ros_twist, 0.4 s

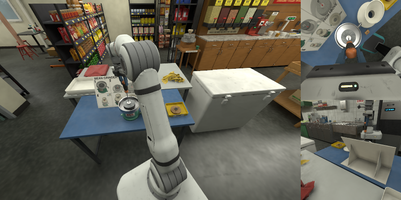R 620 -23 1145, -5 -8 -100, -87 -48 8, 31. Camera -4 111 1558, 64 -35 -68, -48 -88 0

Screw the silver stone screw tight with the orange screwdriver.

twist: {linear: {x: -0.004, y: -0.007, z: 0.000}, angular: {x: 0.00, y: 0.01, z: 1.71}}
gripper: {position: 0.023}
